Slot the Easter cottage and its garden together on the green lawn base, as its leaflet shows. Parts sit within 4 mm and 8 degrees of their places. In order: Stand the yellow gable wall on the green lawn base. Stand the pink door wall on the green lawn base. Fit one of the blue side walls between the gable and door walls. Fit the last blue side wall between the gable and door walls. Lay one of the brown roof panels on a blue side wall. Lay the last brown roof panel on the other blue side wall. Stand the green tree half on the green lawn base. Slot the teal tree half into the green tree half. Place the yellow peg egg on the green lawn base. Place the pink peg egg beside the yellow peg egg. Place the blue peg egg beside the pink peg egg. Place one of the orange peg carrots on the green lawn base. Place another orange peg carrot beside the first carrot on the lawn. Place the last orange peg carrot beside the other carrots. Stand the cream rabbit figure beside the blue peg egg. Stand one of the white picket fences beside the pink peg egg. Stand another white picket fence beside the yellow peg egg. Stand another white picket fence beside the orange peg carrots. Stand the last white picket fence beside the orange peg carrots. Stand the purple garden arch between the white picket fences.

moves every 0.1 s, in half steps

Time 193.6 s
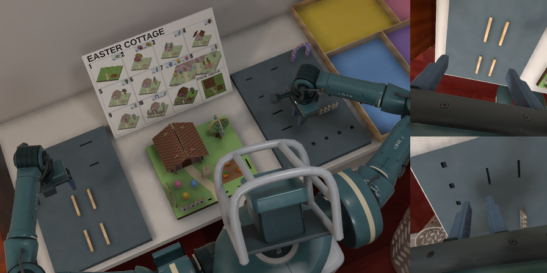C562 R556880465500600500459500591024e622815430 L384854394499600501591501542090e393799320

R582512566
R584516560e521500483
R574518552e516500487
R562522542e508504494
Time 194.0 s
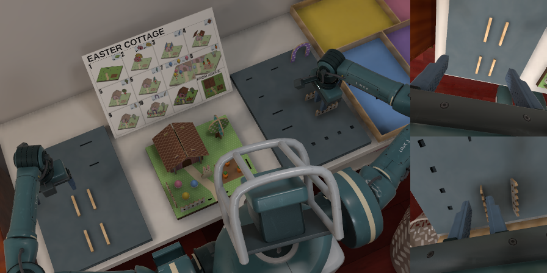C562 R573883479500600500459500591024e626816426 L384854394499600501591501542090e393798320

R538528528e502506499
R519532515
R507522506
hold
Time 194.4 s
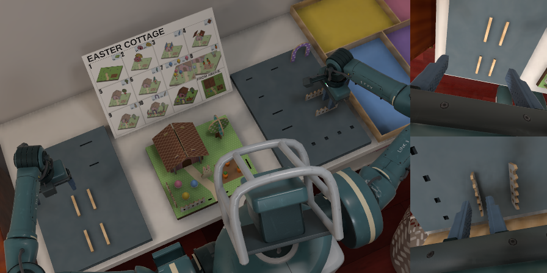C562 R579889483500600500459500591024e626817426 L384854394499600501591501542090e393799319

hold
hold
R500500500
R500502500
R500514498
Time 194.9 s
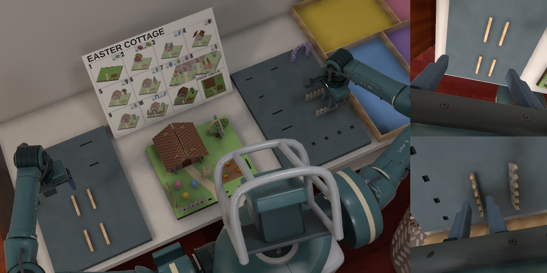C562 R579890483500600500459500591024e626817426 L384854394499600501591501542090e393799320

R501528496
R500534498
R500536500
R500530498
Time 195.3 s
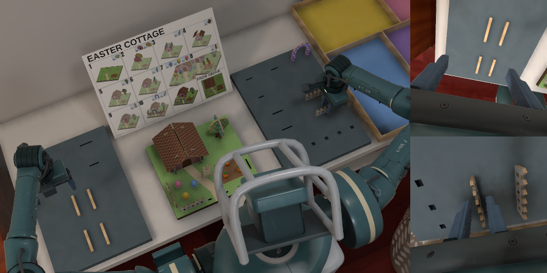C562 R579897482500600500459500591024e626819427 L384854394499600501591501542090e393799320

R500522498
R500512500
hold
hold
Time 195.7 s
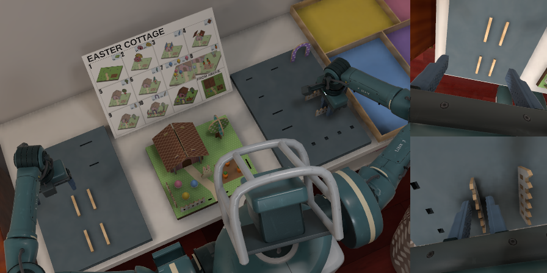C562 R579899482500600500459500591024e625820427 L384854394499600501591501542090e393799320

R500498500500500500476
hold
R500500500
hold
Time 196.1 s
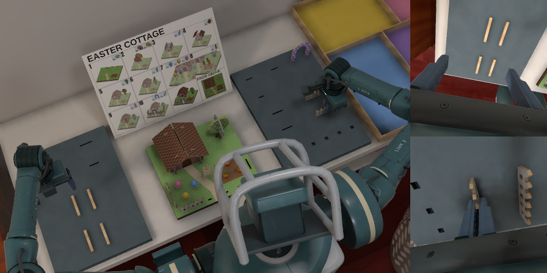C562 R579899482500600500459500591003e625820427 L384854394499600501591501542090e393799320

hold
hold
R500498500
R500488500
R500474500
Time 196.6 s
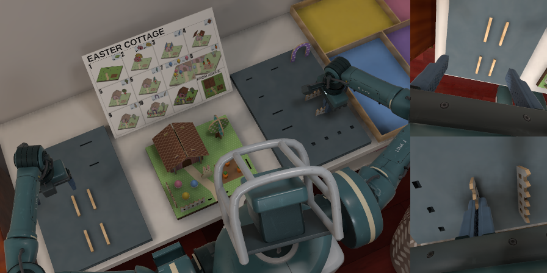C562 R579897482500600500459500591003e625820427 L384854394499600501591501542090e393799320

R493458494
R483450485
R461454465
R439464446
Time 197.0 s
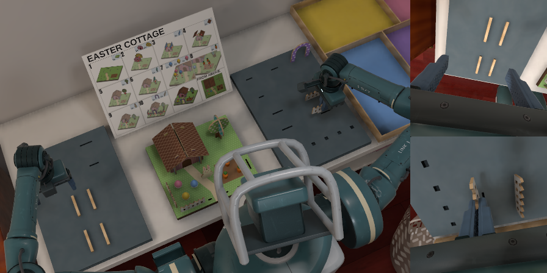C562 R573888477500600500459500591003e627818426 L384854394499600501591501542090e393799320

R427474430
R423480423e488490514
R423486421e481492518
R423490423e472496522
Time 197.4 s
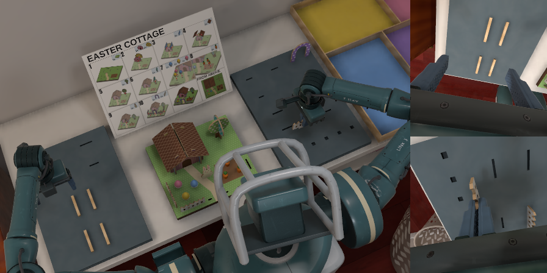C562 R556883460501600501459500591003e624816428 L384854394499600501591501542090e393798320

R420494424e462496530
R420498426
R420502426
R417504428
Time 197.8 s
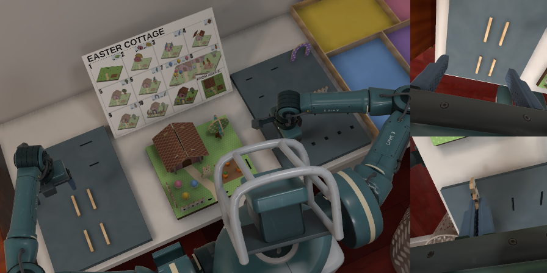C562 R538883443501600500459500591003e614816435 L384854394499600501591501542090e393798320

R415506429
R415510429e412506540
R419514428e405506534
R423518429e401510527
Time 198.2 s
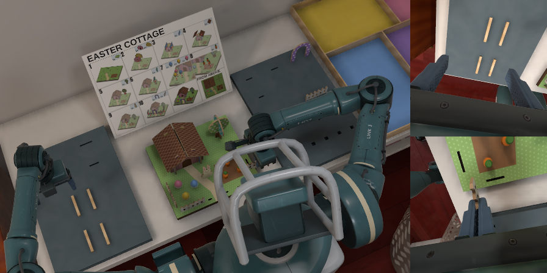C562 R520886428501600500459500591003e595817444 L384854394499600501591501542090e393799320

R435524438
R453532451
R474538473500498500500
R492536492
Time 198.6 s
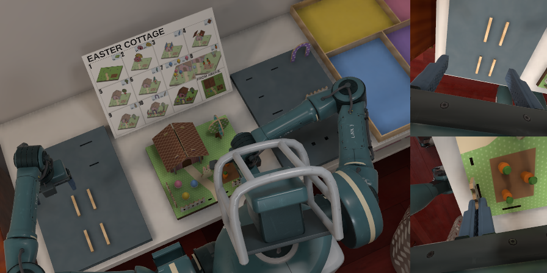C562 R511893419501600500458500591003e580822447 L384854394499600501591501542090e393798320

R498522500
hold
hold
hold
R499506504
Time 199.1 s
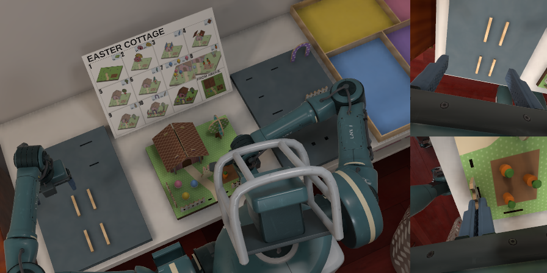C562 R511895419501600500458500591003e579823446 L384854394499600501591501542090e393798320

R499512506
R501512504
R502506500
R503502497
